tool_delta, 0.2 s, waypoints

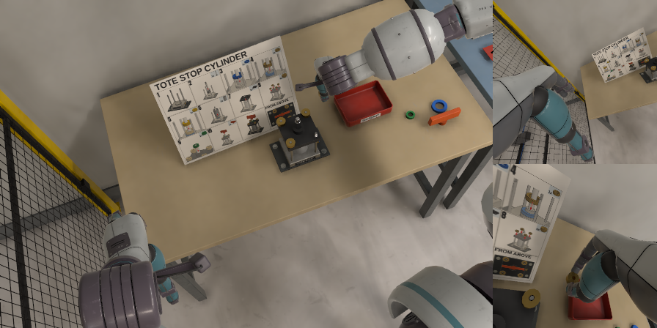R 91 1193 842, 0 100 -1, -1 1 100, 10, tips 22 35 153, 24 77 155, 9 55 79. L -255 754 211, 0 100 0, 52 0 -85, 119, tips 21 14 152, 30 -130 154, 6 -130 154. Base. Camera 1350, -11 89 45, 99 12 0

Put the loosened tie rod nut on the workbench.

R478591543499501482490t501511497i501488497m500500500 L501500500 B500500500
